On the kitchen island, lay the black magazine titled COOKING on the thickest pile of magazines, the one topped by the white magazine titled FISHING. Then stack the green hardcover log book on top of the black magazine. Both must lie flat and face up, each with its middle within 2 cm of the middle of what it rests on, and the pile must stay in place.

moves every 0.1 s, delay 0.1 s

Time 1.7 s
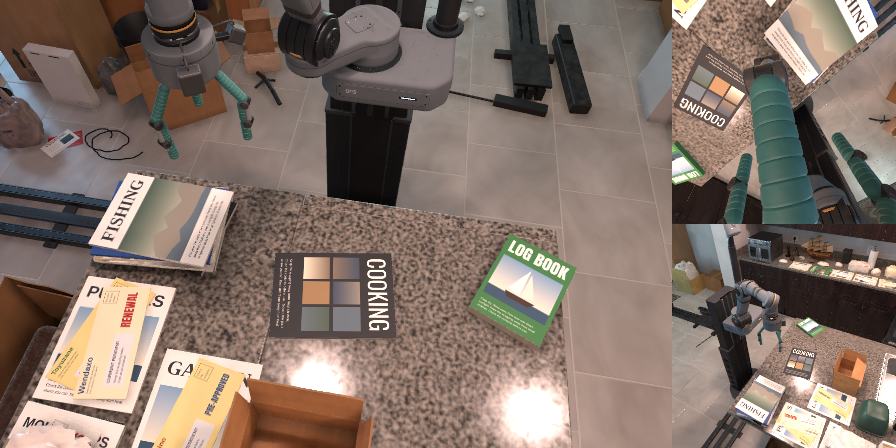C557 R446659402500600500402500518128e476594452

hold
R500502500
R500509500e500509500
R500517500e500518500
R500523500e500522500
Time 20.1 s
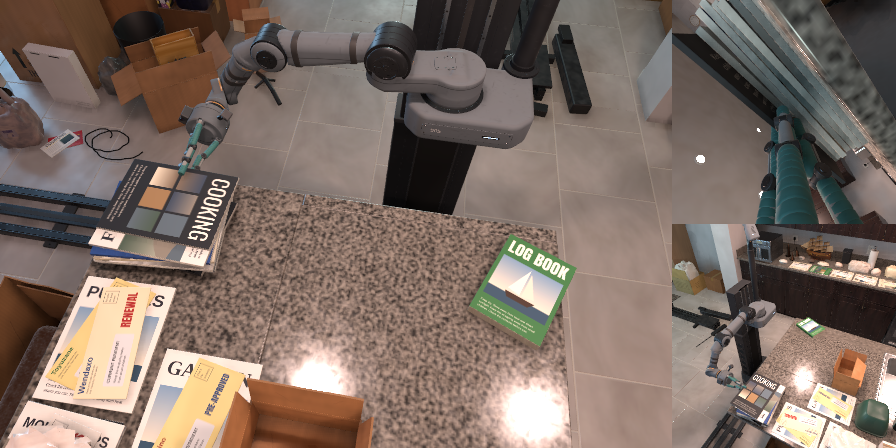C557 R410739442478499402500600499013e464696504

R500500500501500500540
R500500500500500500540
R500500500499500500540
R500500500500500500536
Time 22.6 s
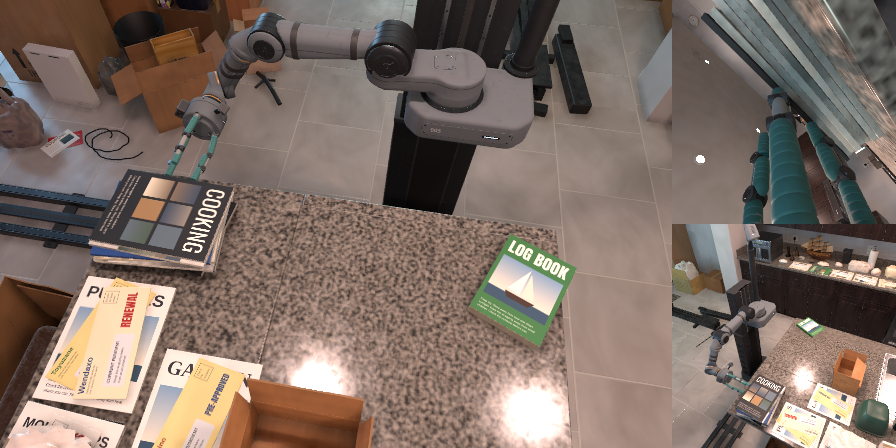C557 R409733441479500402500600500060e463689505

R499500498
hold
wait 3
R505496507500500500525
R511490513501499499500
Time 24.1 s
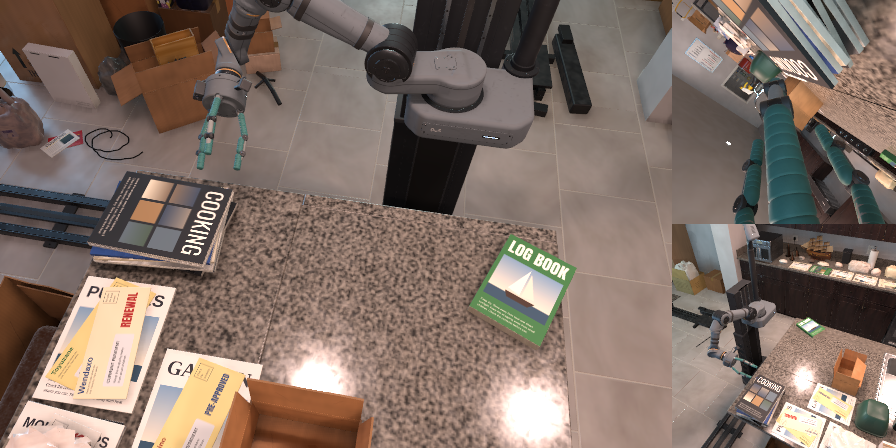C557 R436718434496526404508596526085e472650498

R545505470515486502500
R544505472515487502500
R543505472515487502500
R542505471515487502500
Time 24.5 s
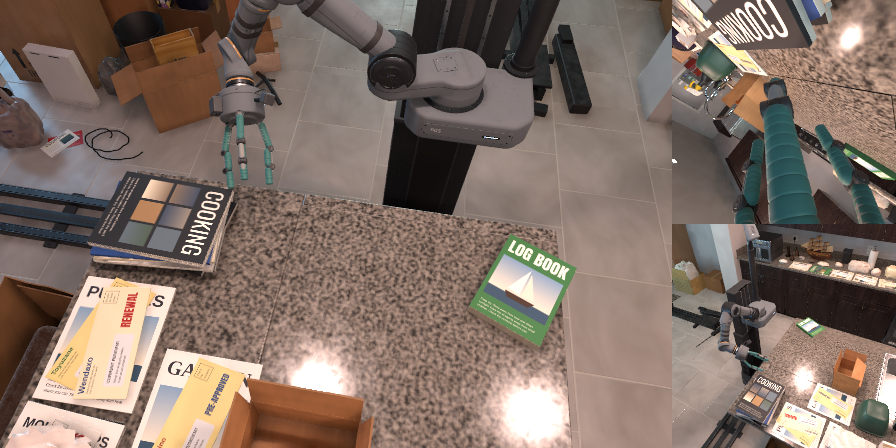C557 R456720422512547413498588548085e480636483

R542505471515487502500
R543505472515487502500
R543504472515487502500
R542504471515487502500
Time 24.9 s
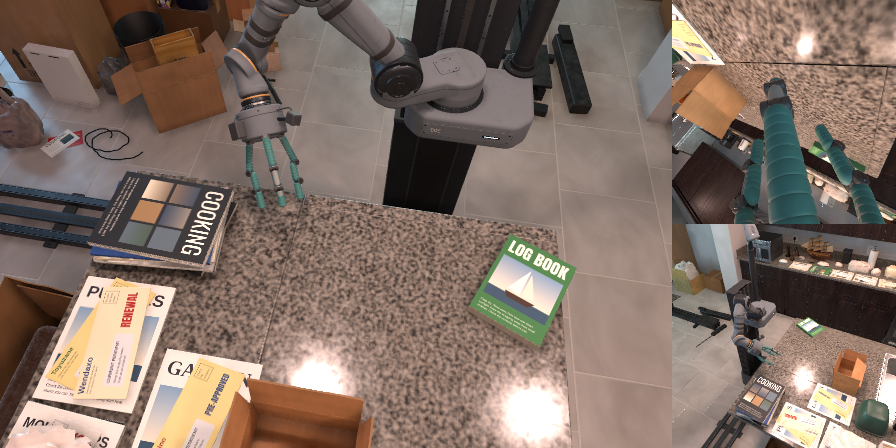C557 R474722409524566429484575564085e492627466

R541504471515487503500
R541503471514488503500e530492467
R544503473514489503500
R546504478513490503500
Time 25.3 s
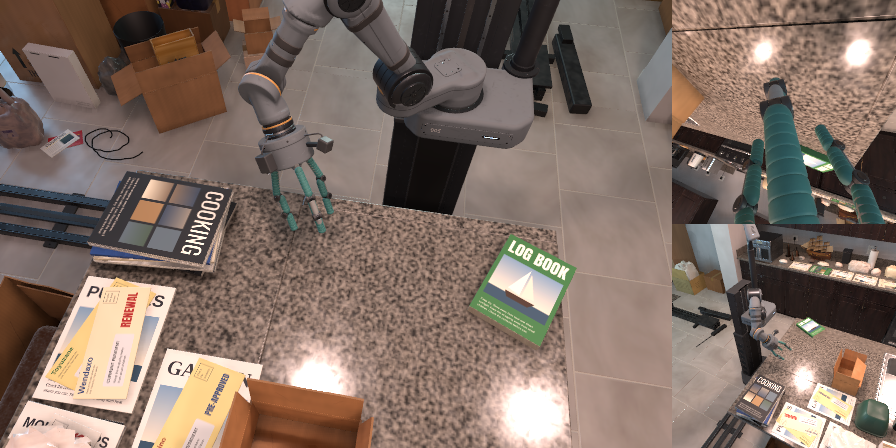C557 R493724397532581451468558575085e506622450

R550504482509493504500
R552504486506496505500
R553502489505498506500
R553501489505498506500
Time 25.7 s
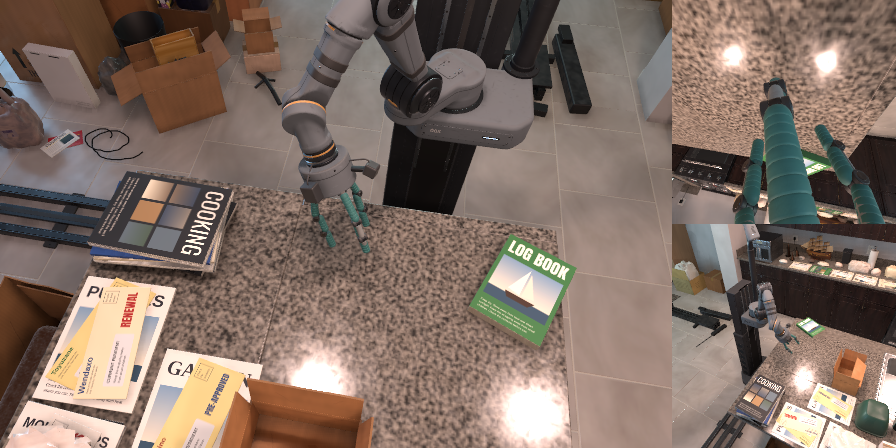C557 R511726389532588466457545578085e522618440

R553502489505497506500
R552503488505497506500
R551503488504497506500
R552502489504497506500
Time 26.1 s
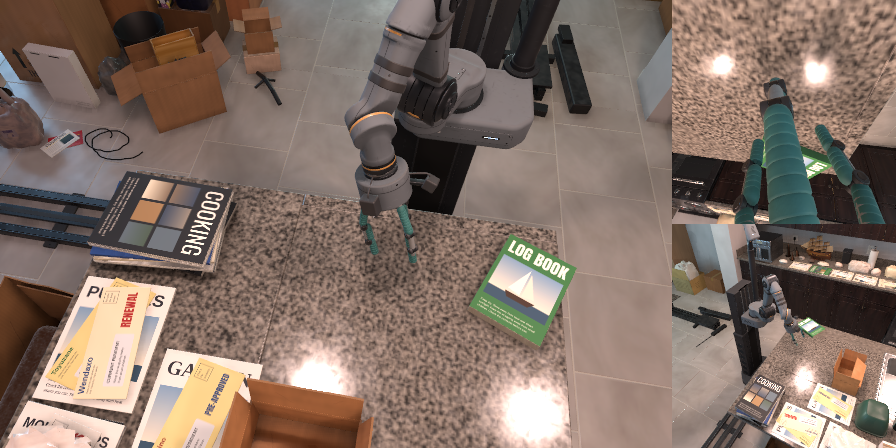C557 R537727384523594475450534580085e542615437

R553502489505498506500
R554503489505498506500
R554504488505498506500
R553504489504498506500
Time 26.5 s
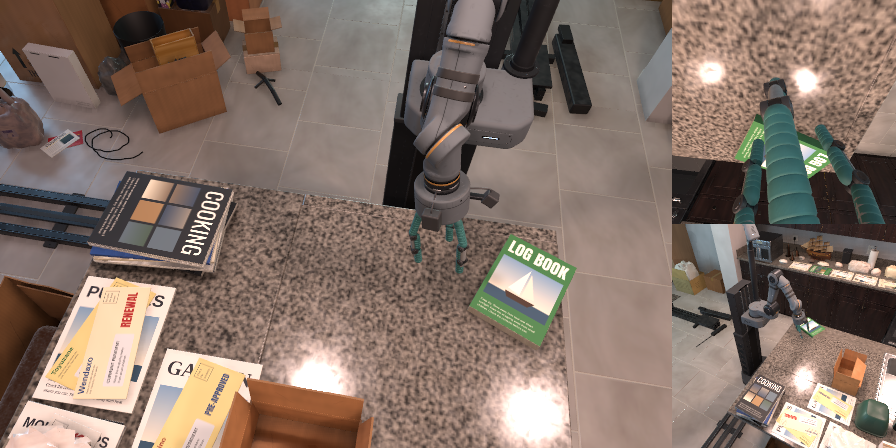C557 R560728380515597482444523580085e560614433

R554505488504498506500
R554506488505498506500
R553508488505497505500
R550510488505497504500
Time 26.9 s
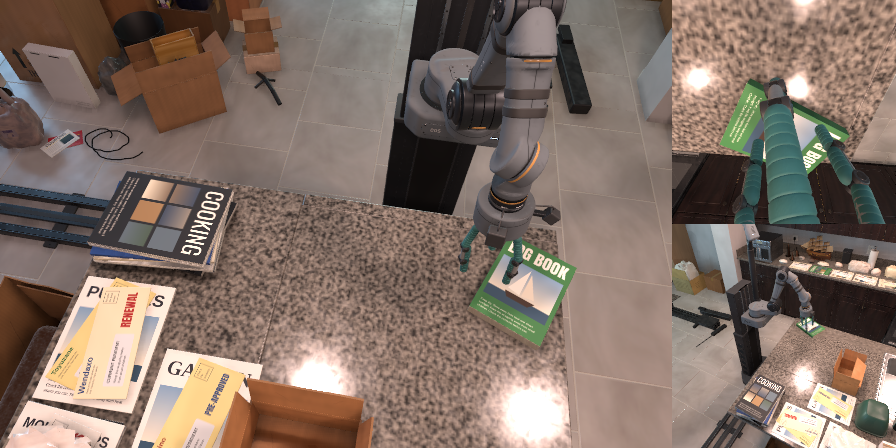C557 R584730375506599490440512579085e578616425

R545512490505497503500
R541512491504498502500
R531510494503498501500
R520506496502498500500
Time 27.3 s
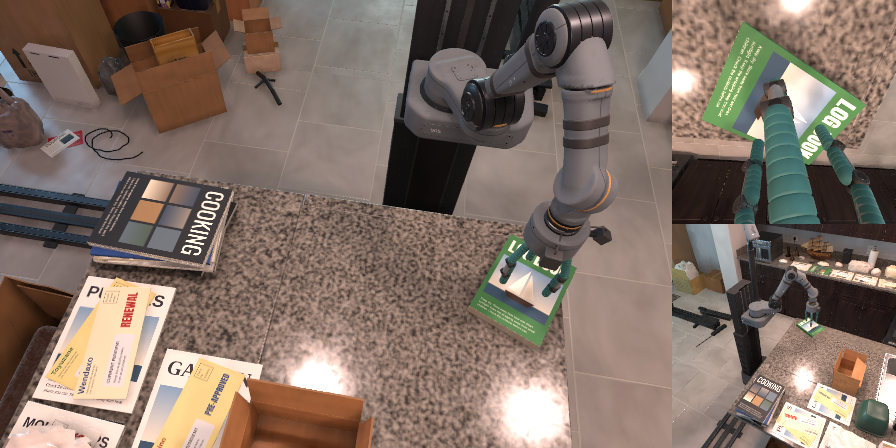C557 R604735370500600498436502577085e593621414

R509502498
R502501500500500499500
R500500500
hold
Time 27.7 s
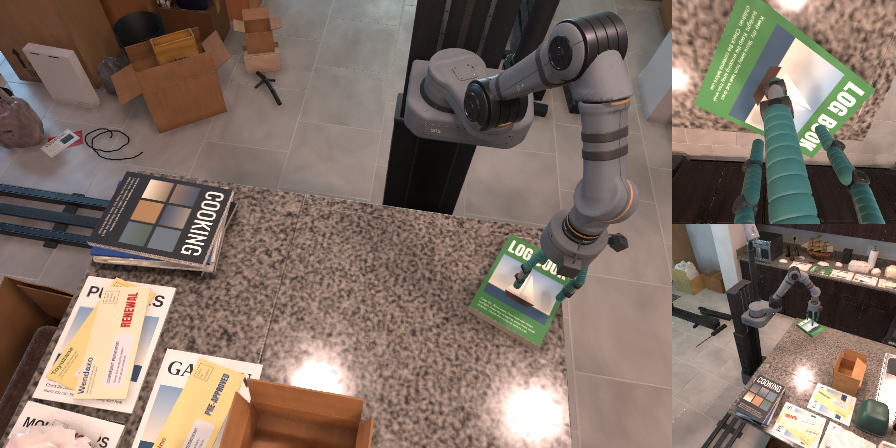C557 R609737369500600500435500576085e597623411

R500501500
R499506500
R499511501
R499516501
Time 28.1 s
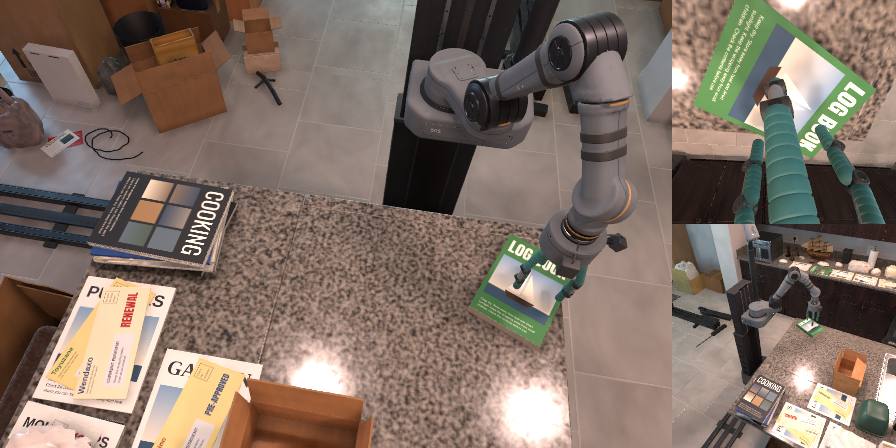C557 R609738369500600500435500576085e597624410

R499518501
R499514500
R499510500
R499509501
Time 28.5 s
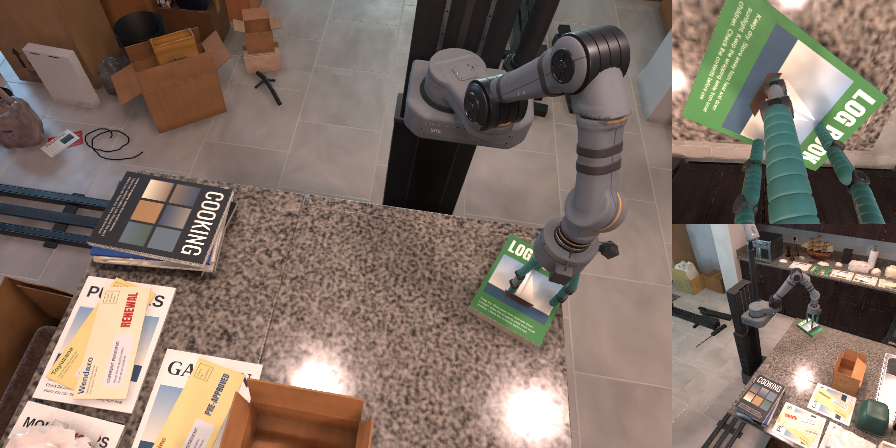C557 R609745370500600500435500576085e598626407

R498508501
R493508502500502500500
R486508503500504500500
R477508505500505500500
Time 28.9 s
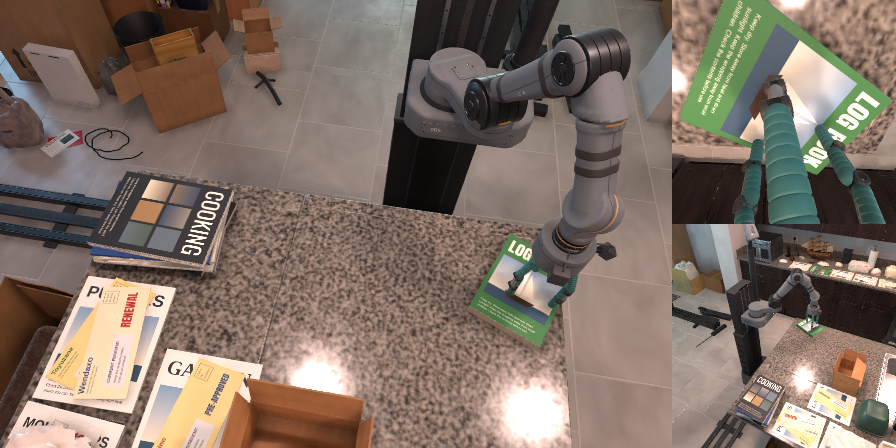C557 R609746370500600500436500577086e598627406

R471508506500506500500
R468508507500507500500
R466508507500507501500
R464508507500508501500
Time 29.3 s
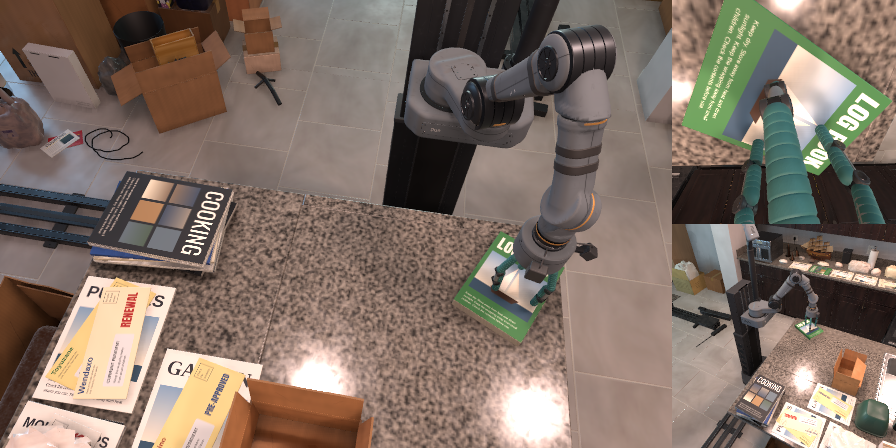C557 R599746372501600500443500582086e591625406

R462507506500508501500
R462507505500508501500
R463507504500507501500
R464507505500507501500
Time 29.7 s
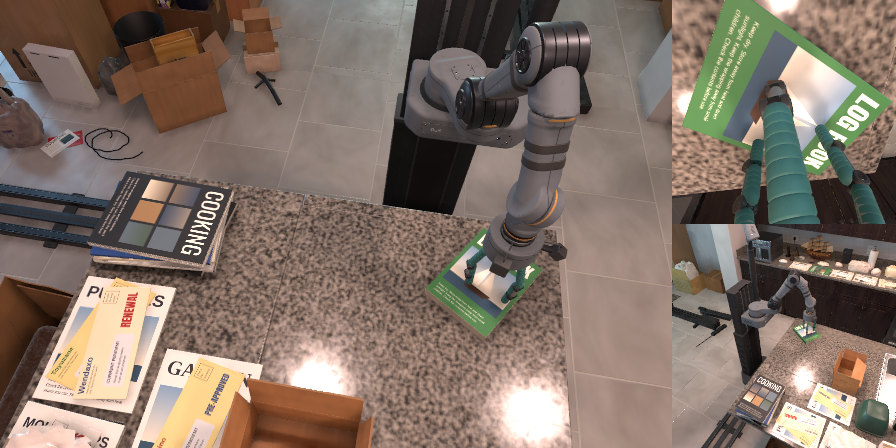C557 R584746374501600500453501588086e582624407

R464507505500508501500
R464507505500508501500
R464507505500508501500
R464507506500509501500
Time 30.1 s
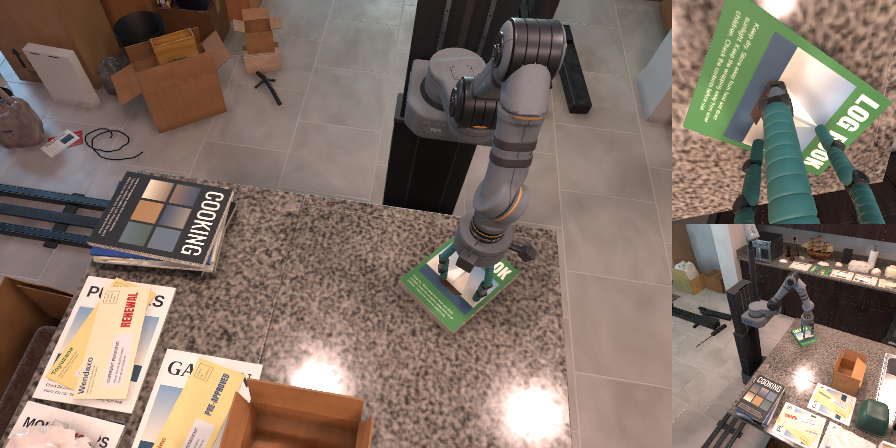C557 R570746376501600500463501593085e572623408

R464508507500509501500
R464507507500508501500
R465507507500508501500
R465507507500508502500
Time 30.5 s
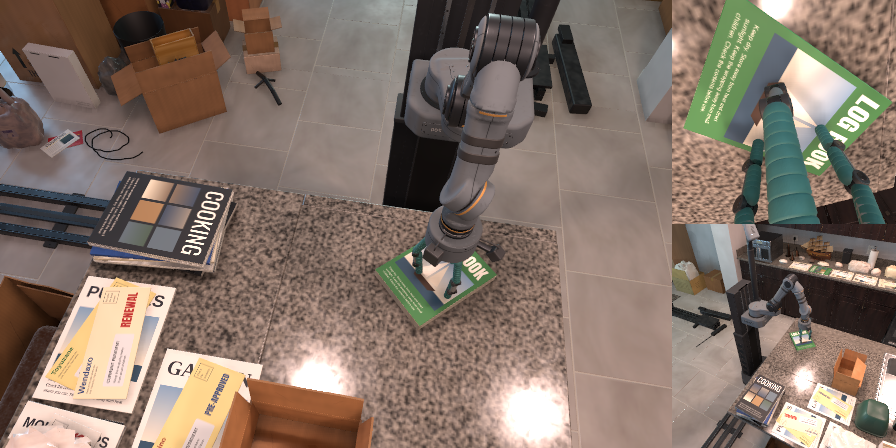C557 R557746378502600500474501597085e563623409

R465507508500508502500
R465508508500509501500
R465508508501509501500
R465508510501508502500
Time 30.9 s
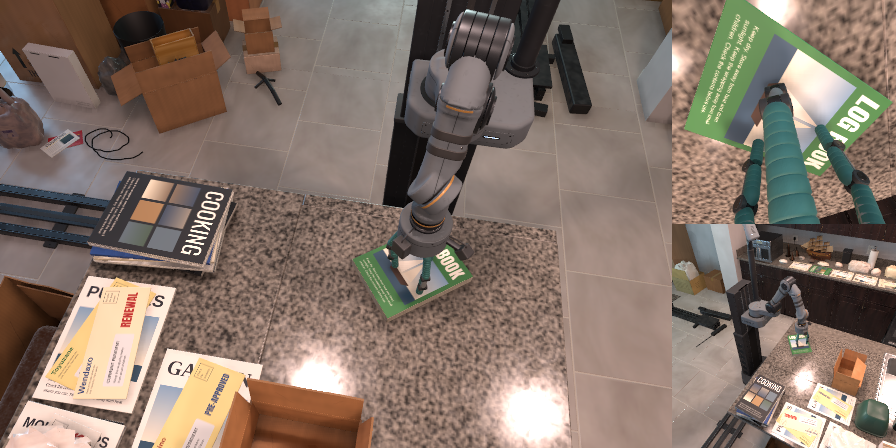C557 R543746381502600499486501599085e554623411

R466509512501509502500
R466509513501509502500
R466509514501509502500
R467508516501509502500
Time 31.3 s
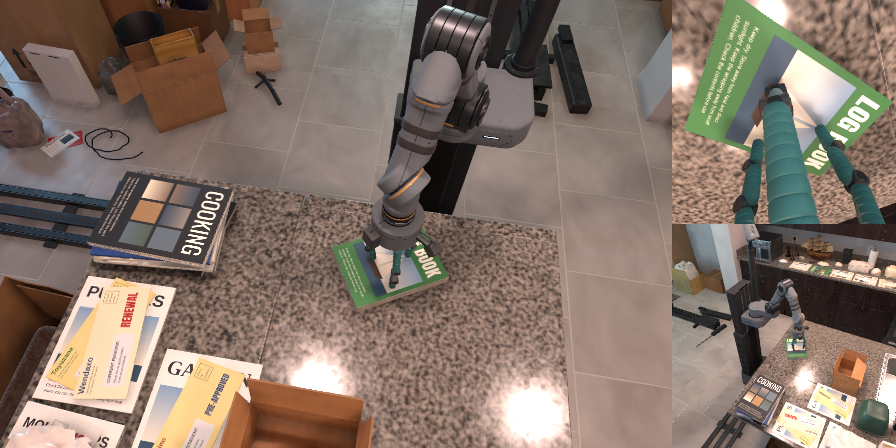C557 R530746385501600499498501600085e545623413

R467507518501509502500
R468507519501509502500
R469508520501509501500
R469508521501508501500
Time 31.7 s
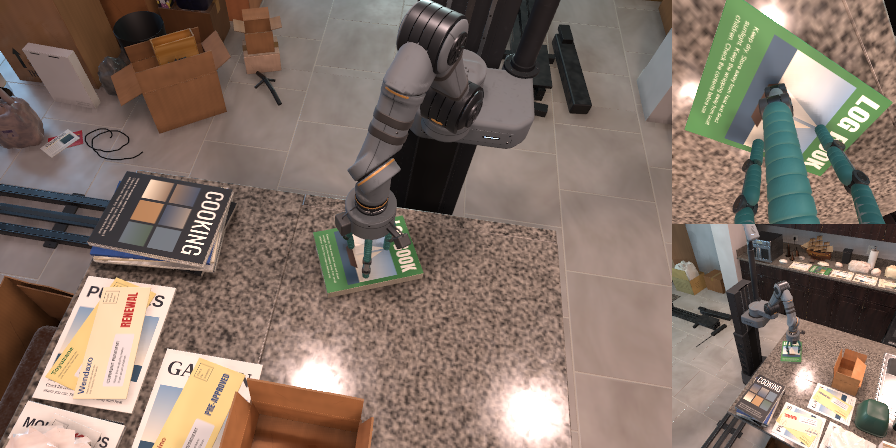C557 R518746391501600499510501599085e537623417

R469508522501508502500
R470508524501508502500
R472509525501508502500
R473508526501508501500
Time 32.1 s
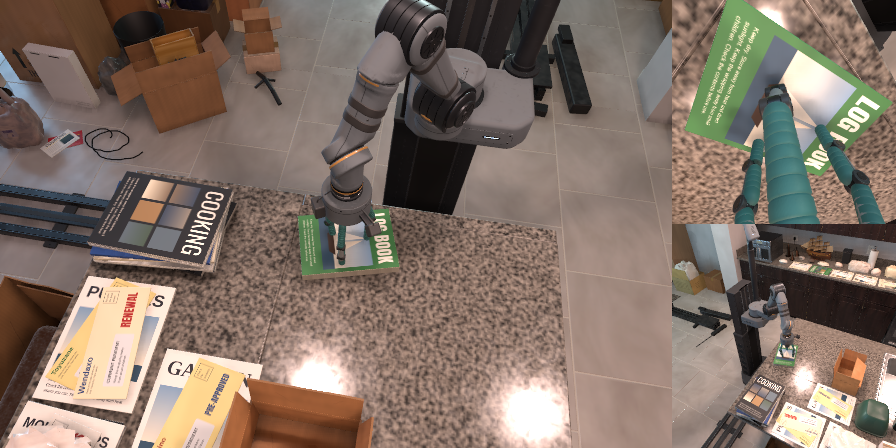C557 R506746400501600499522501597085e529623422

R473508526501508501500
R474508527502508502500
R475507528502508502500
R476507528501508501500
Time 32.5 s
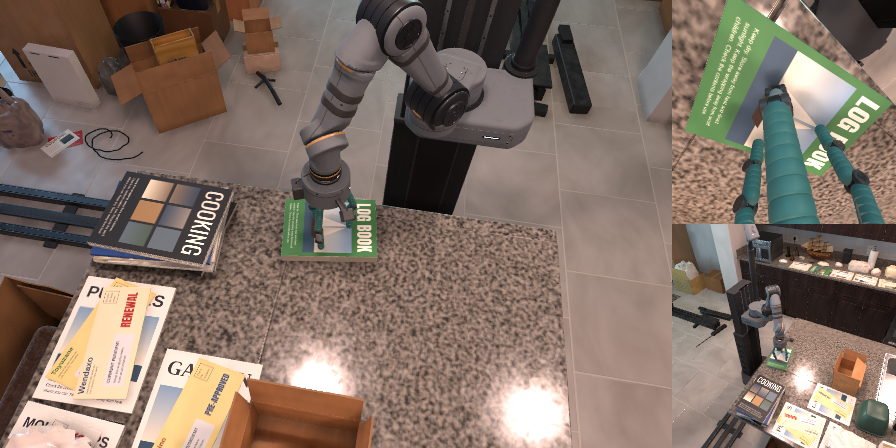C557 R496746410501600498534501594085e522623428

R476507528501508501500
R477507529502507501500
R478507529502507502500
R481507527502507501500
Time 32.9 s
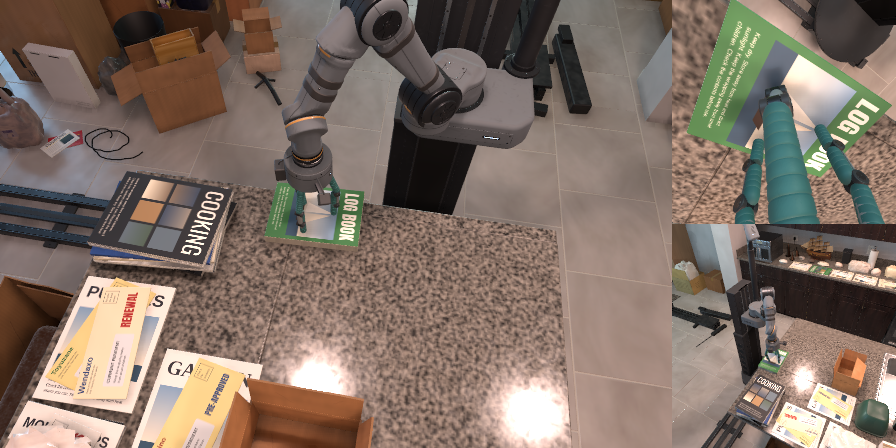C557 R487746420501600498544501590084e516624435

R482508524502506501500
R486508520502505501500
R489509515502504501500
R493509509
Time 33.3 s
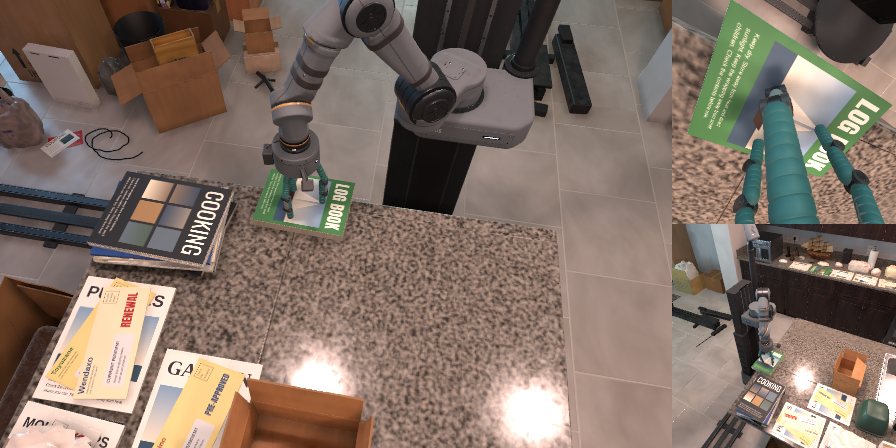C557 R481746429501600498551501586084e511624441

R495509506
hold
hold
R496500505501500501528
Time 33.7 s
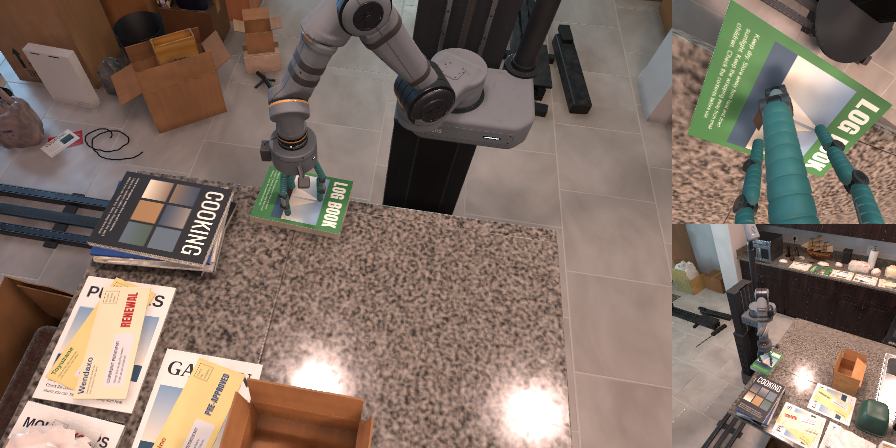C557 R480746430501600498553501585085e511624442

R495493508499500500500
R496487511493500498500
R496484514487500496500
R494485517484500495500
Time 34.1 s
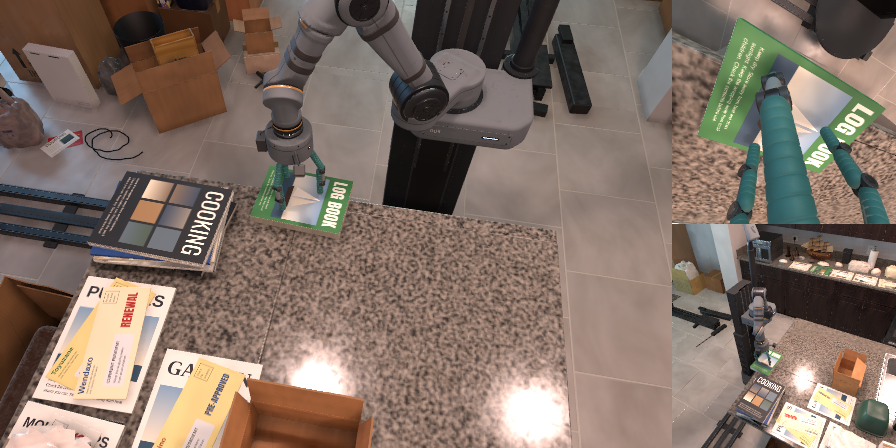C557 R478742434503600491553506585104e511622447

R492486518482500494500
R492484518481500494500
R494484518481500495500
R499487518481501499500
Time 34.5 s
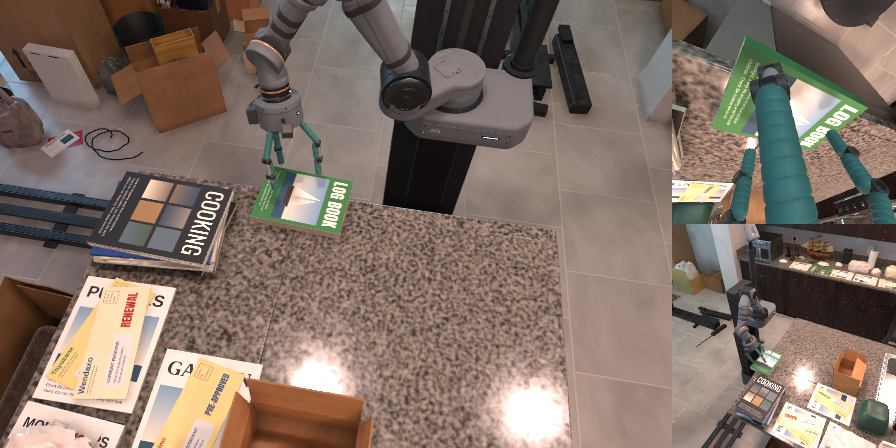C557 R475736442511593466554523581115e505621463

R503491518481503503500
R505494517481503505500
R506495517481503506500
R506495518482503506500
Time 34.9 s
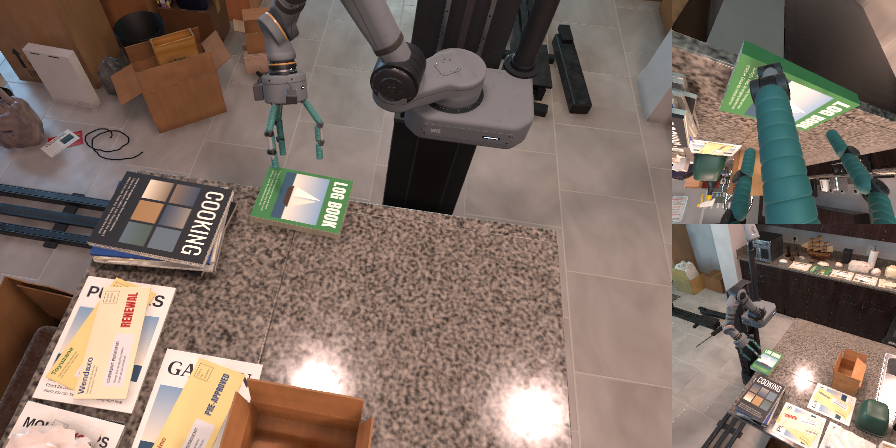C557 R476732449506580441555547569115e502622480

R506496518482503507500
R506500515483503508500
R506506512484502509500
R508515507485501511500
